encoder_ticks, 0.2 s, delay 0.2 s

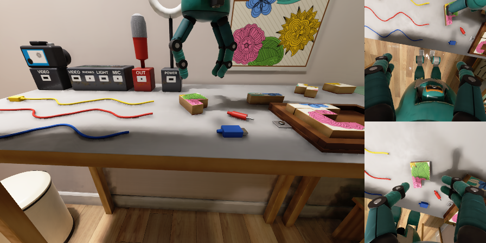R joints 110 50 -64 100 -89 98 -33, 504 -70 862, 0 0 -100, 30 -95 0, 64, tips 0 -41 145, 12 40 146, -12 40 146. L joints 130 52 -57 115 -63 106 8, 368 49 1020, 0 0 -100, 0 -100 0, 126, tips 0 75 145, 12 -74 147, -12 -74 147. Torso joints 353. Base. Camera 183 -6 904, 89 -6 -45, -7 -100 0
3301,2614,1322,3188,1036,3163,1676,64,0,-41,145,12,40,146,-12,40,146,3527,2639,1405,3354,1328,3250,2144,126,0,75,145,12,-74,147,-12,-74,147,353,0,0,2048

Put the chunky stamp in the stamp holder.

3285,2582,1303,3161,1003,3139,1682,65,0,-41,145,12,41,146,-12,40,146,3527,2639,1405,3354,1328,3250,2145,126,0,75,145,12,-74,147,-12,-74,147,353,0,0,2048
